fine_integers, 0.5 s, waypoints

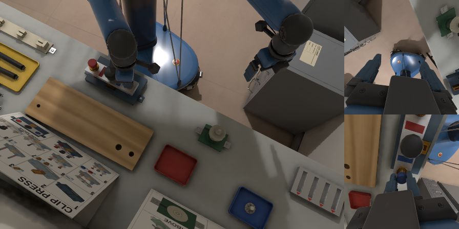R 408 -211 124, 0 0 -100, -92 40 0, 25. L 553 186 203, 0 0 -100, 0 -100 0, 94. Base. Camera 812 -277 1011, -26 17 -95, 36 93 7
40806,-21073,12447,17187,-26296,3,2470,55340,18648,20329,-31415,1,6,9400,0,0,0

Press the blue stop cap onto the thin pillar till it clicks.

40772,-21045,11258,17189,-26306,-6,1568,55337,18648,20333,-31415,0,3,9400,12,5,2
